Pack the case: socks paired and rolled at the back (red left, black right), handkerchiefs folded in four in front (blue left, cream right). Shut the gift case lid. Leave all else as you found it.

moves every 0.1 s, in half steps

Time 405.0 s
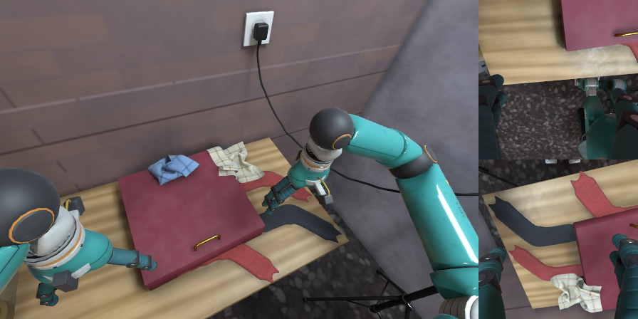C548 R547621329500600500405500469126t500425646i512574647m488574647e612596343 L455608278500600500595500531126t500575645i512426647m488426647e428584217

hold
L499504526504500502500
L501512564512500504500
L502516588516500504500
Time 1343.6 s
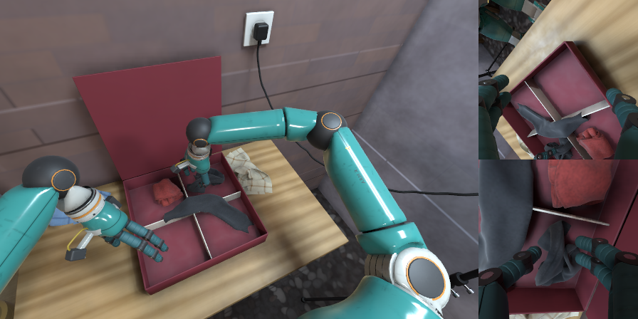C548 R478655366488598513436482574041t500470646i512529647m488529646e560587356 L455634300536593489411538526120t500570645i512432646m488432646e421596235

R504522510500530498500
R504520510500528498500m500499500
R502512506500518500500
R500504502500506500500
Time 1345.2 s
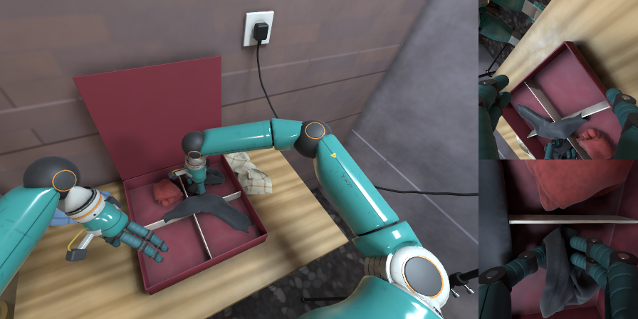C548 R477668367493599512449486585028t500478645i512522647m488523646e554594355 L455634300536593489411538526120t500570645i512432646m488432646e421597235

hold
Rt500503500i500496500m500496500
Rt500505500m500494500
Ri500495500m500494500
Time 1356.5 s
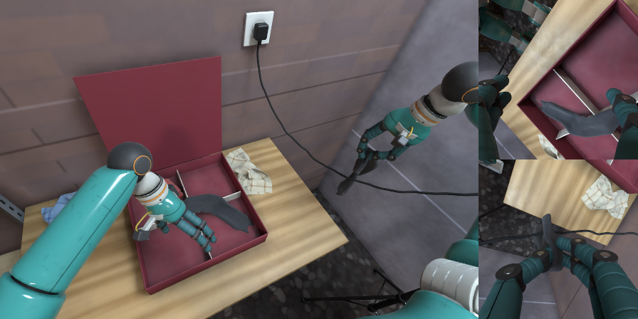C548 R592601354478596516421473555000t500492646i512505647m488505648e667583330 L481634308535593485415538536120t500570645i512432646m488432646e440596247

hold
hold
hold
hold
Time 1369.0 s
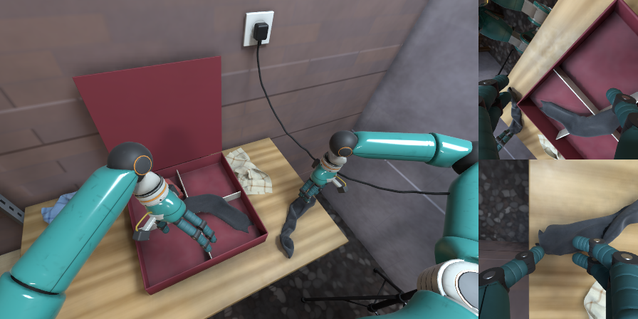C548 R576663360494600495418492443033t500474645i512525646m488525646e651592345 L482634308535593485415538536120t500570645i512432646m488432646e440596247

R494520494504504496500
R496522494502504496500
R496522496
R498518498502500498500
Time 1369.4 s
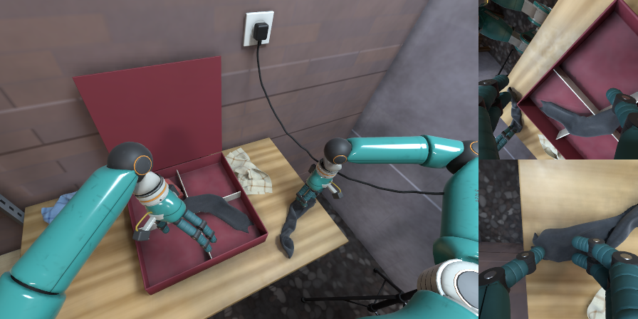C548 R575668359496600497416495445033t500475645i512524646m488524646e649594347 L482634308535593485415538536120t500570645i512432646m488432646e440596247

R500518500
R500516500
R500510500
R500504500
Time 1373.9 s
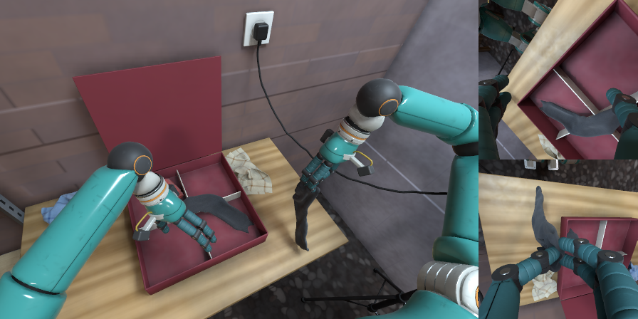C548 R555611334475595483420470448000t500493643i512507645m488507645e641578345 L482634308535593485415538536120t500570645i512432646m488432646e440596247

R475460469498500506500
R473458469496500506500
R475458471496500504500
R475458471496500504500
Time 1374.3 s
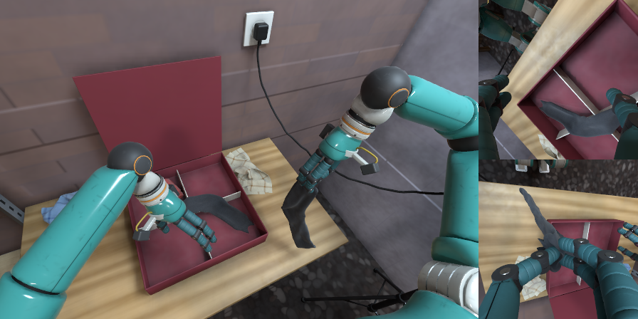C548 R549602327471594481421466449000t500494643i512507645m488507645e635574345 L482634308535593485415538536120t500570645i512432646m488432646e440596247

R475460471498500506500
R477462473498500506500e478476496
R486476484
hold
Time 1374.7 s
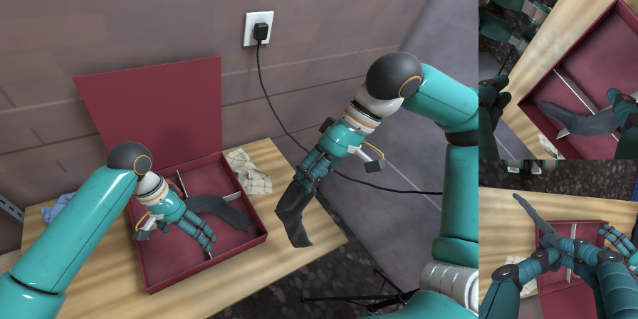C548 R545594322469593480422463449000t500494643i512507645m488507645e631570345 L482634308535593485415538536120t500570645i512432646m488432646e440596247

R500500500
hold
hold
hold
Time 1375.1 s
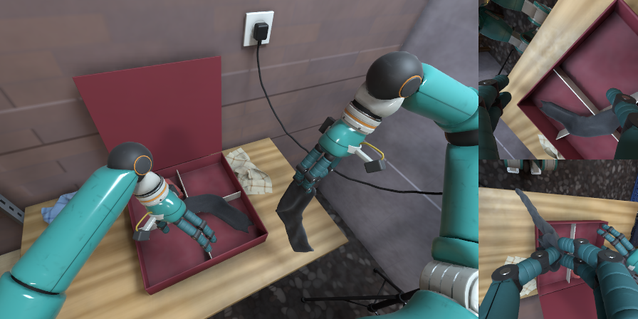C548 R545594322468593480422462449000t500494643i512507645m488507645e631570345 L482634308535593485415538536120t500570645i512432646m488432646e440596247

hold
hold
hold
hold
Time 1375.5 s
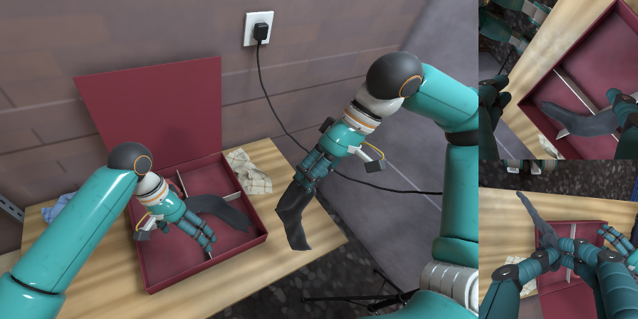C548 R545594322468593480422462449000t500494643i512507645m488507645e631570345 L482634308535593485415538536120t500570645i512432646m488432646e440596247

hold
hold
hold
hold
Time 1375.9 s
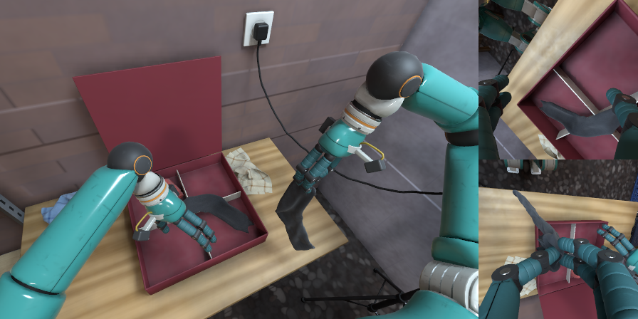C548 R545594322468593480422462449000t500494643i512507645m488507645e631570345 L482634308535593485415538536120t500570645i512432646m488432646e440596247

hold
hold
hold
hold
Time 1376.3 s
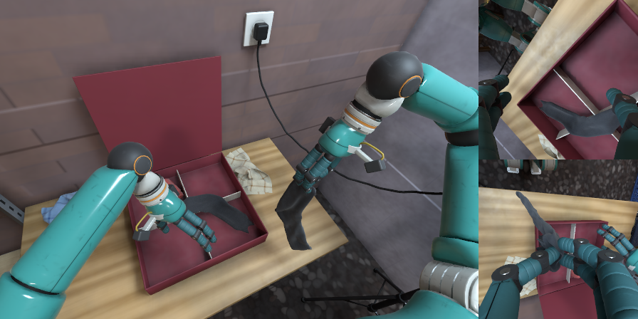C548 R545594322468593480422462449000t500494643i512507645m488507645e631570345 L482634308535593485415538536120t500570645i512432646m488432646e440596247

hold
hold
hold
hold
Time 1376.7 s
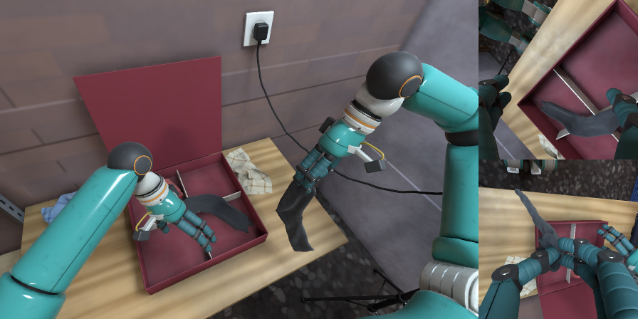C548 R545594322468593480422462449000t500494643i512507645m488507645e631570345 L482634308535593485415538536120t500570645i512432646m488432646e440596247

hold
hold
hold
hold
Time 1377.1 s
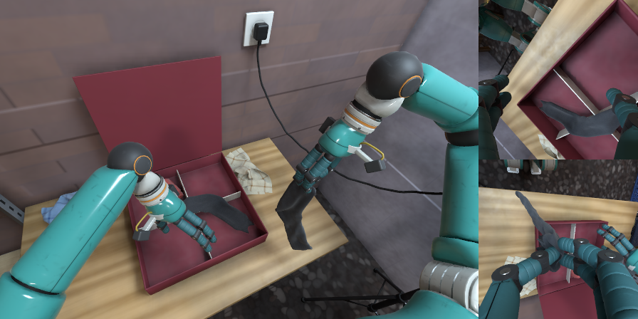C548 R545594322468593480422462449000t500494643i512507645m488507645e631570345 L482634308535593485415538536120t500570645i512432646m488432646e440596247

hold
hold
hold
hold
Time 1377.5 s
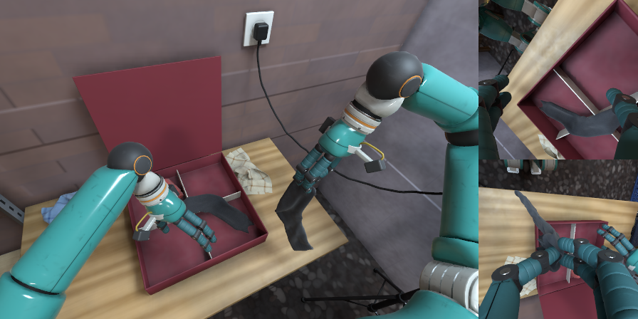C548 R545594322468593480422462449000t500494643i512507645m488507645e631570345 L482634308535593485415538536120t500570645i512432646m488432646e440596247

hold
hold
R490514500500494500500
R480528498500488500500
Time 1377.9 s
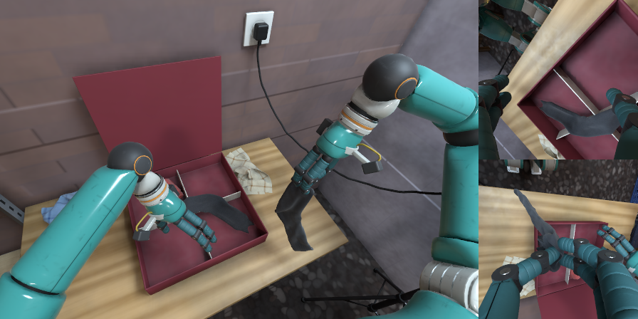C548 R543596322469593479424462447000t500494643i512507645m488507645e630570345 L482634308535593485415538536120t500570645i512432646m488432646e440596247

R476532495500486500500
R476530495500486500500
R478530498500486500500
R480530500500486500500
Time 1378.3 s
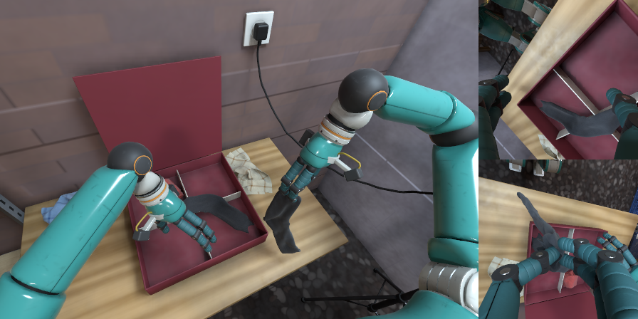C548 R538603321472593475430463439000t500494643i512507645m488507645e625573348 L482634308535593485415538536120t500570645i512432646m488432646e440596247

R494528506
R508524512500496500500
R514522514500496500500
R512524514
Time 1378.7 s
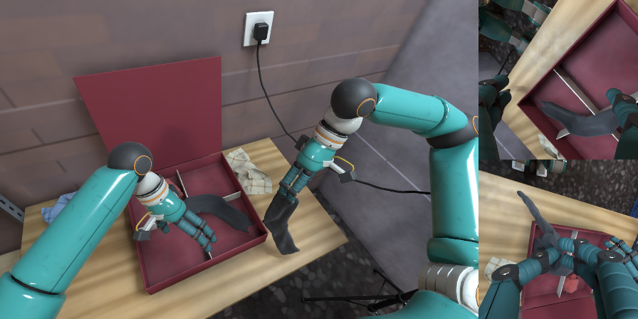C548 R540608324473593474432463437000t500494643i512507645m488507645e626576349 L482634308535593485415538536120t500570645i512432646m488432646e440596247

R512524514500498500500e518508498
R514524516500496500500
R516524518
R518526518
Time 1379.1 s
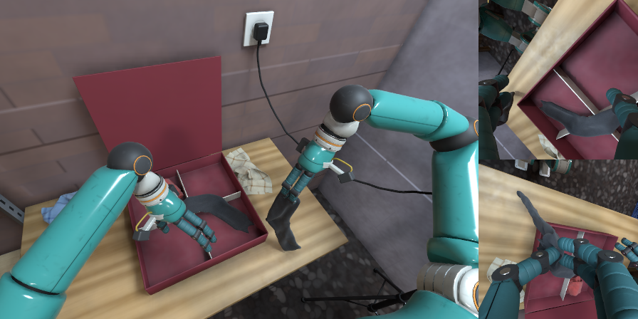C548 R542613327473593474434462435000t500494643i512507645m488507645e630578349 L482634308535593485415538536120t500570645i512432646m488432646e440596247

R520530518
R518530518
R518530518
R516530518
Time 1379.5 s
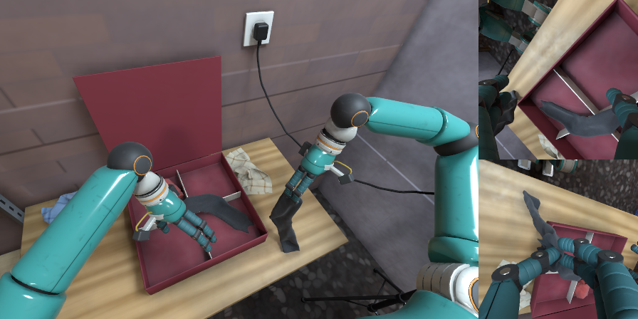C548 R547620331473593474434462435000t500494643i512507645m488507645e635582349 L482634308535593485415538536120t500570645i512432646m488432646e440596247

R516530520
R516530518
R518530518
R518530520
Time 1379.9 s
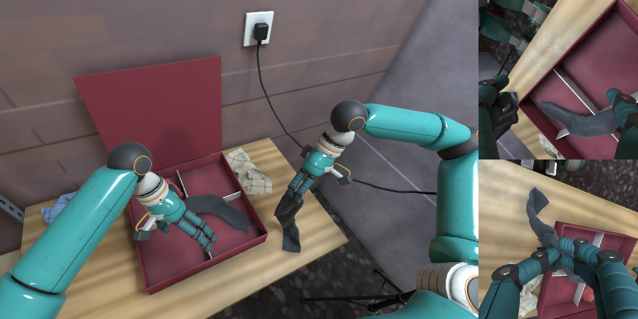C548 R550627335473593474434462435000t500494643i512507645m488507645e639585349 L482634308535593485415538536120t500570645i512432646m488432646e440596247

R517530522
R517530522e520506494
R516530520e518504494
R516530520
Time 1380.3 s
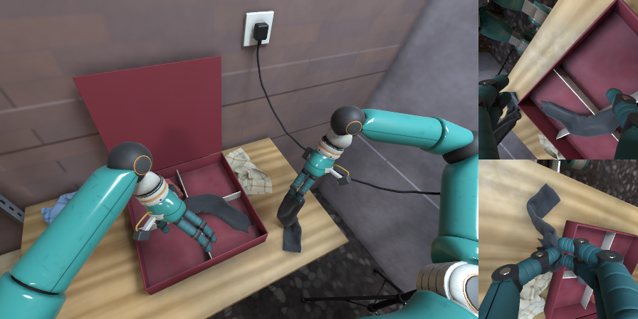C548 R554634340473593474434462435000t500494643i512507645m488507645e643587348 L482634308535593485415538536120t500570645i512432646m488432646e440596247

R516530520
R516530520
R518530520
R518528520
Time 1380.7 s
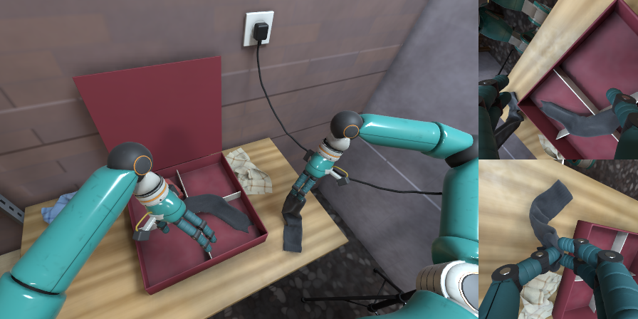C548 R557640345473593474434462435000t500494643i512507645m488507645e646589347 L482634308535593485415538536120t500570645i512432646m488432646e440596247

R518528520
R518526520500500502500
R518526520498500502500
R518528520498500502500
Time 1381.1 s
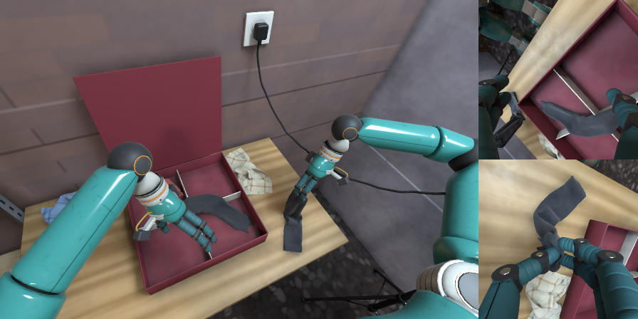C548 R561646349472592473434461436000t500494643i512507645m488507645e649591346 L482634308535593485415538536120t500570645i512432646m488432646e440596247

R518528520498500502500
R520530520
R518528520498500502500
R515528522
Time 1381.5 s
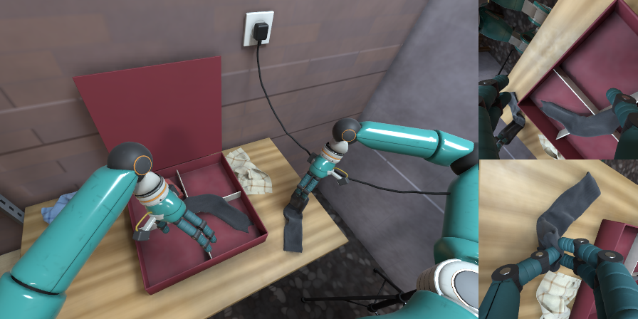C548 R565652354471591471435459436000t500494643i512507645m488507645e652593345 L482634308535593485415538536120t500570645i512432646m488432646e440596247

R515528522498502502500
R518528520
R517528522500500502500
R517528522500498502500
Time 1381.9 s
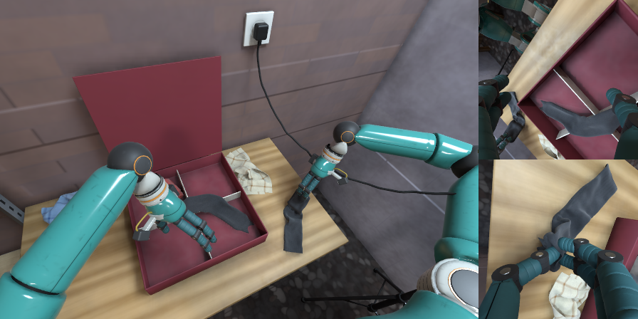C548 R569659358470591471435458437000t500494643i512507645m488507645e654595344 L482634308535593485415538536120t500570645i512432646m488432646e440596247

R518530520498500502500t500505498
R516528518498500502500
R516524518498500504500
R516522516496500504500
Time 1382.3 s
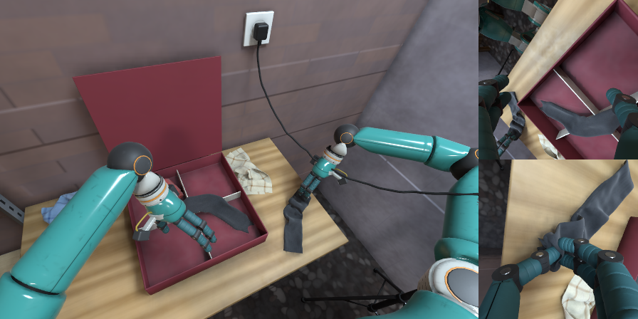C548 R572664362467589469436455438000t500494643i512507645m488507645e655597344 L482634308535593485415538536120t500570645i512432646m488432646e440596247

R518520518496500504500
R516520518496500504500e500500500
R516520518496500504500
R514518516496500504500
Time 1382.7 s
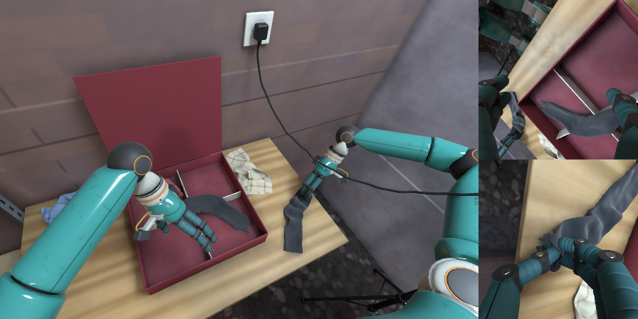C548 R576669366465587466438451439000t500494643i512507645m488507645e655598344 L482634308535593485415538536120t500570645i512432646m488432646e440596247

R510514508
R504504502
hold
hold
R500498502508500492500
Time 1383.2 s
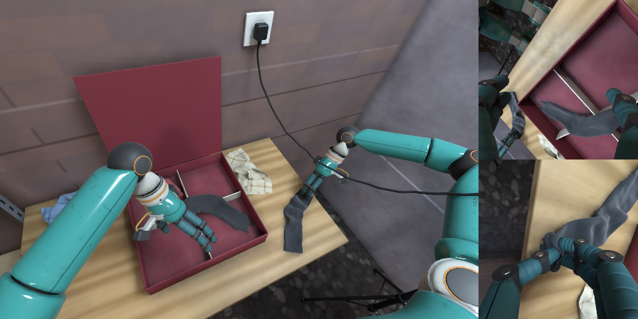C548 R577670367464587465438450440000t500494643i512507645m488507645e655599344 L482634308535593485415538536120t500570645i512432646m488432646e440596247

R500498504514500486500
R498498502518500482500t500502499i500498499m500497499
R500500500518500482500t500496501i500502501m500502500
R500500502518500482500t500493502i500505501m500505501
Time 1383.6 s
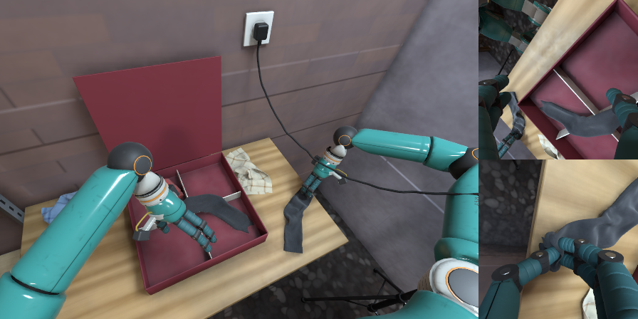C548 R577670368475594476433466434000t500493643i512508645m488508645e654597345 L482634308535593485415538536120t500570645i512432646m488432646e440596247

R500500502516500480500t500491503i500508502m500508502
R502496502518500478500t500490502i500509501m500509501
R504490504518500480500t500494501i500505501m500505501
R500482500510504490500t500495500i500505500m500505500
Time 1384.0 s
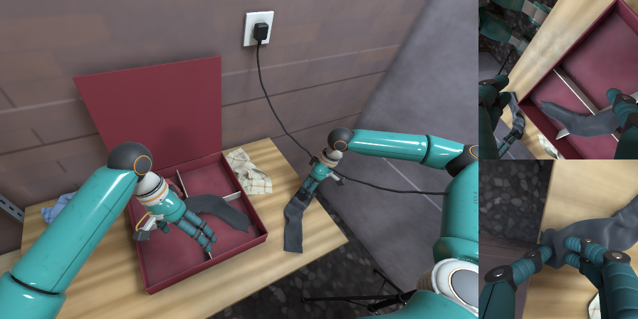C548 R578669369489599489429485431017t500482646i512516647m488516647e651596346 L482634308535593485415538536120t500570645i512432646m488432646e440596247

R496476494502508500500t500497500
R494472492498510504500t500496500i500505500m500505500
R494472492496508504500
R492472492496508504500t500496500i500504500m500504500
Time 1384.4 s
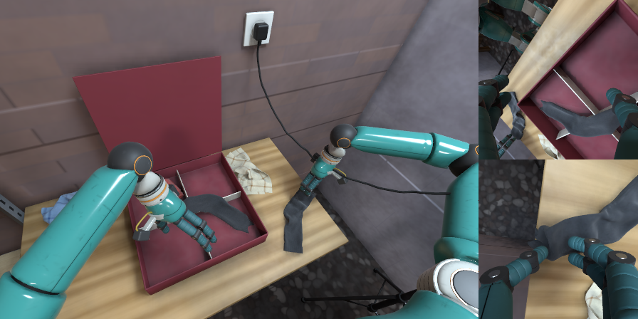C548 R577663367488599490425484436025t500478646i512521647m488521647e652595345 L482634308535593485415538536120t500570645i512432646m488432646e440596247

R492474494496510504500i500503500m500503500
R494474492496510504500t500496500i500504500m500504500
R494476494496508504500t500498500
R496484496496504504500
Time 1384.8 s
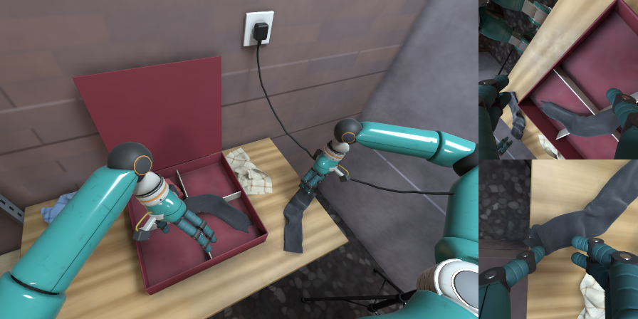C548 R575657366484598488421480441033t500474646i512525647m488525647e653593344 L482634308535593485415538536120t500570645i512432646m488432646e440596247

R498494500498502502500
hold
hold
R480494486500514498500
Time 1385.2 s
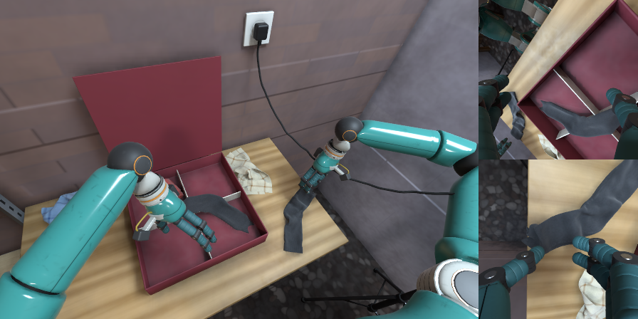C548 R574657365483598488420479444034t500474646i512525647m488525647e653593344 L482634308535593485415538536120t500570645i512432646m488432646e440596247

R459486473502526496500e476488511
R449482467502532496500
R449482467502532496500
R451482467500532496500
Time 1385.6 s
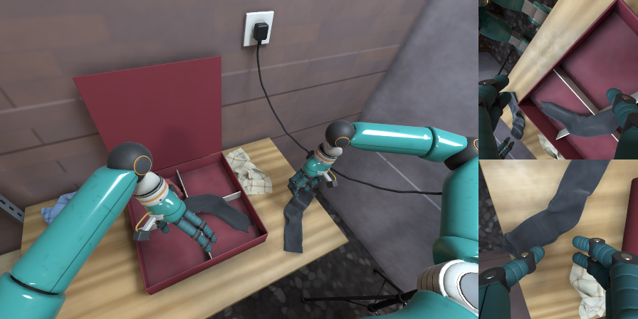C548 R563653358484598493409483463034t500474646i512525647m488525647e647591347 L482634308535593485415538536120t500570645i512432646m488432646e440596247

R453480469500532498500
R453480471502532498500
R451480471502532498500
R451480469500532496500e448482513
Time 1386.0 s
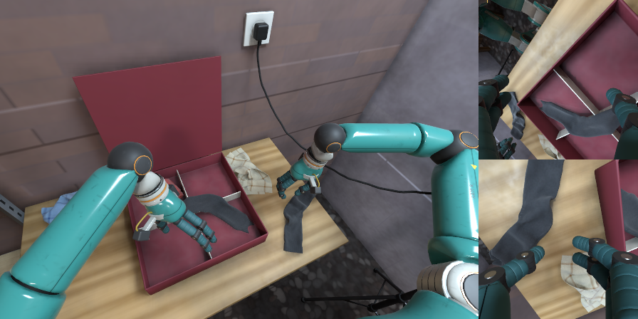C548 R553648352485599498402485487034t500474646i512525647m488525647e638590350 L482634308535593485415538536120t500570645i512432646m488432646e440596247

R451484469500532496500e444480511
R447496469500534496500e438488511
R441508469500534496500e430494512
R439512469498534496500e426496510
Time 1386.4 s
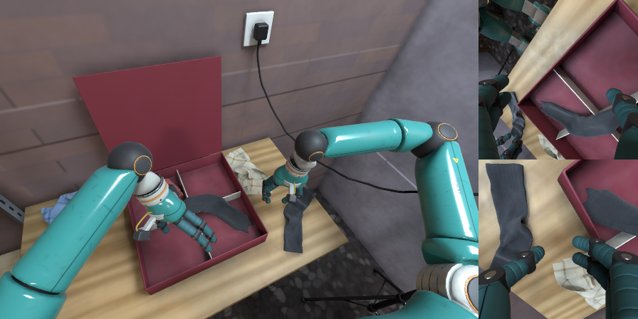C548 R541648345488599501401488512034t500474646i512525647m488525647e624587353 L482633308535593485415538536120t500570645i512432646m488432646e440596247

R439514469498534496500e424496506
R439518469500534496500e422498502
R437514467500534498500e422496496
R437514467498536496500
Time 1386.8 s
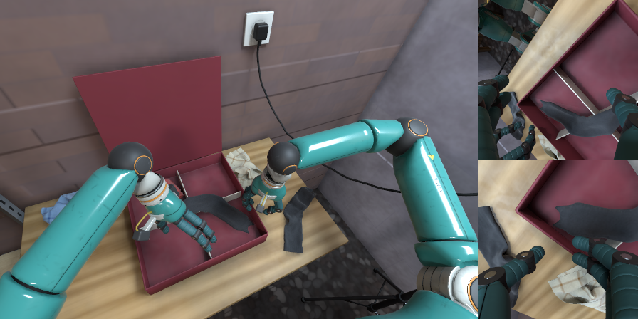C548 R527652338492600503408492537034t500474646i512525647m488525647e606586354 L482634308534593485415538536120t500570645i512432646m488432646e440596247

R445514473498532496500
R466508483500520498500
hold
hold
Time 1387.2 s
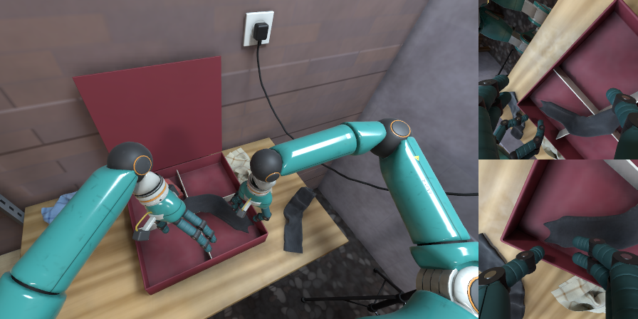C548 R521653335494600504413493548034t500474646i512525647m488525647e596586352 L482634308535593485415538536120t500570645i512432646m488432646e440596247

hold
R490510504498504500500t500501500i500499500m500499500
R480520508498508498500
R476524507498510498500t500505499i500497499m500496499
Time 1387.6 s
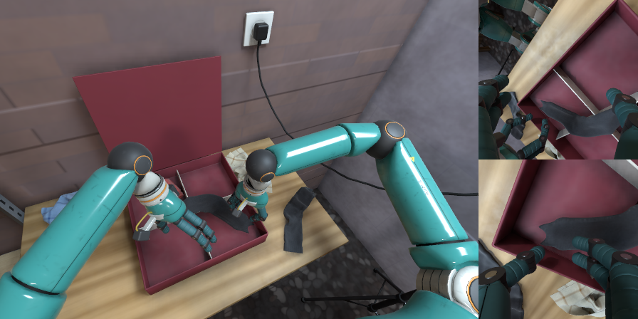C548 R519656336495600503415495552033t500475646i512525647m488525647e594588352 L482634308535593485415538536120t500570645i512432646m488432646e440596247

R478524508498510498500t500503500i500497500m500497500
R478524508498510498500t500503499m500497499
R480524508498510498500t500499500m500499500
R490524506500506498500t500499500i500499500
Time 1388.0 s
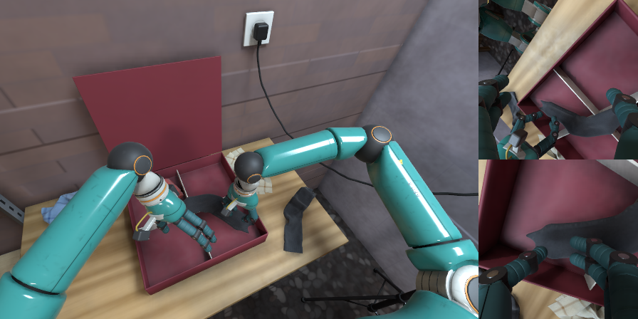C548 R514660337497600501418497558027t500478645i512522647m488522646e589591352 L482634308535593485415538536120t500570645i512432646m488432646e440596247

R500524504502502500500
R504524500
R506524500
R504528500
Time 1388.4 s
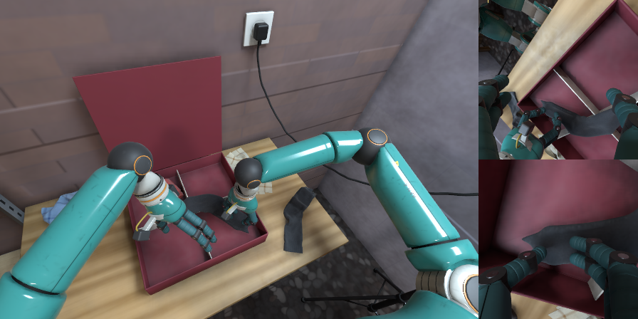C548 R515666338497600502419497558028t500477645i512522647m488522646e588594352 L482634308535593485415538536120t500570645i512432646m488432646e440596247

R504528500e502506502
R502518500
R500504500500500502500
hold
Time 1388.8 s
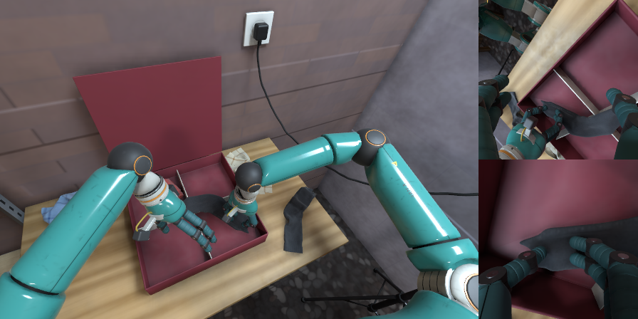C548 R515669338497600502419496558027t500477645i512522647m488522646e588595352 L482634308535593485415538536120t500570645i512432646m488432646e440596247

hold
hold
hold
R504500496502500500500t500504500i500495500m500495500
R506500494502500502500
